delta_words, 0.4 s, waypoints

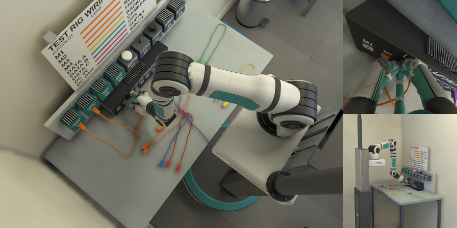R -155 1221 446, -59 60 54, 78 26 58, 7, tips 0 -12 144, 8 -2 142, 6 9 144, -7 9 144, -9 -3 144. Base. Camera 2126, 2 96 29, 100 -2 0

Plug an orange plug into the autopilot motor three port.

R right 25 up 8 near 19 tipaway 0 open 39t500480502i522493505m513516503r488516503l479493503 B500500500
